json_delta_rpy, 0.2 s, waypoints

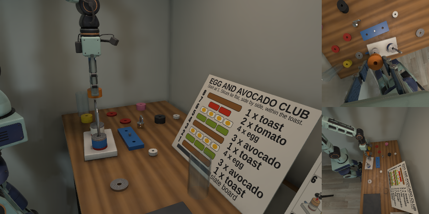R 349 -97 216, -1 1 -100, -49 -87 0, 50. Base. Camera -108 -864 452, 68 65 -34, 69 -73 1

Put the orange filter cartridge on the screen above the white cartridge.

{"arm": {"position": {"x": -0.4, "y": 1.1, "z": -4.5}, "grip": 0.27}}
